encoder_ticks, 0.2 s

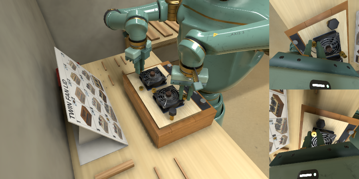R joints 98 34 -71 112 147 -137 -146, 440 -131 166, -1 0 -100, -99 -12 1, 17. L joints 143 24 -123 112 145 -79 126, 435 101 167, 0 0 -100, 57 -82 0, 17. Torso joints 269. Base. Camera 843 324 660, -44 -55 -71, -74 67 -6
3162,2435,1245,3328,3725,485,390,17,3671,2319,643,3318,3702,1152,3481,17,269,0,0,2048

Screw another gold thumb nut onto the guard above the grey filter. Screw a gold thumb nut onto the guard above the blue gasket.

3163,2435,1244,3328,3719,488,398,0,3669,2322,645,3319,3701,1149,3472,0,269,0,0,2048
